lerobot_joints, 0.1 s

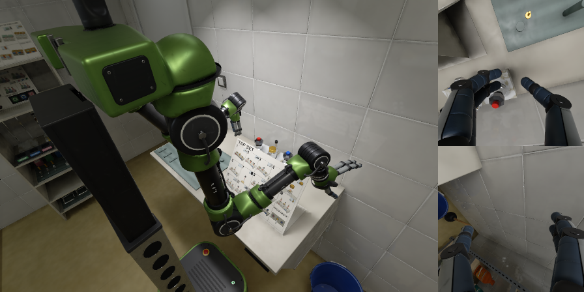R joints 24 -1 120 -6 -99 -5, 539 -436 295, 78 -37 -50, 51 -9 86, 126, tips 0 -75 146, 12 74 147, -12 74 147. L joints -9 20 89 -36 -95 -114, 600 198 215, -2 -4 -100, 42 91 -5, 32, tips 0 25 145, 12 -24 146, -12 -24 146. Torso joints 770. Base. Camera -121 -565 939, 48 63 -61, 73 -67 -12
{"right_j1.pos": 23.5, "right_j2.pos": -1.4, "right_j3.pos": 120.3, "right_j4.pos": -5.7, "right_j5.pos": -98.9, "right_j6.pos": -5.3, "right_grip.pos": 100, "right_thumb_x.pos": 0.0, "right_thumb_y.pos": -74.9, "right_thumb_z.pos": 145.6, "right_index_x.pos": 11.5, "right_index_y.pos": 73.7, "right_index_z.pos": 146.7, "right_middle_x.pos": -11.5, "right_middle_y.pos": 73.7, "right_middle_z.pos": 146.7, "left_j1.pos": -8.8, "left_j2.pos": 19.6, "left_j3.pos": 88.7, "left_j4.pos": -35.6, "left_j5.pos": -95.2, "left_j6.pos": -113.7, "left_grip.pos": 26, "left_thumb_x.pos": 0.0, "left_thumb_y.pos": 25.4, "left_thumb_z.pos": 145.5, "left_index_x.pos": 11.5, "left_index_y.pos": -23.9, "left_index_z.pos": 146.4, "left_middle_x.pos": -11.5, "left_middle_y.pos": -23.9, "left_middle_z.pos": 146.4, "t1.pos": 769.6, "forward.pos": 0.0, "left.pos": 0.0, "turn_left.pos": 0.0}

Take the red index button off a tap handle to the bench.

{"right_j1.pos": 23.6, "right_j2.pos": -1.3, "right_j3.pos": 120.1, "right_j4.pos": -5.7, "right_j5.pos": -98.8, "right_j6.pos": -5.3, "right_grip.pos": 100, "right_thumb_x.pos": 0.0, "right_thumb_y.pos": -74.8, "right_thumb_z.pos": 145.6, "right_index_x.pos": 11.5, "right_index_y.pos": 73.6, "right_index_z.pos": 146.8, "right_middle_x.pos": -11.5, "right_middle_y.pos": 73.6, "right_middle_z.pos": 146.8, "left_j1.pos": -8.8, "left_j2.pos": 19.7, "left_j3.pos": 88.4, "left_j4.pos": -35.7, "left_j5.pos": -95.1, "left_j6.pos": -113.6, "left_grip.pos": 26, "left_thumb_x.pos": 0.0, "left_thumb_y.pos": 25.2, "left_thumb_z.pos": 145.0, "left_index_x.pos": 11.5, "left_index_y.pos": -24.3, "left_index_z.pos": 146.5, "left_middle_x.pos": -11.5, "left_middle_y.pos": -24.3, "left_middle_z.pos": 146.5, "t1.pos": 769.6, "forward.pos": 1.5, "left.pos": -1.5, "turn_left.pos": 0.0}
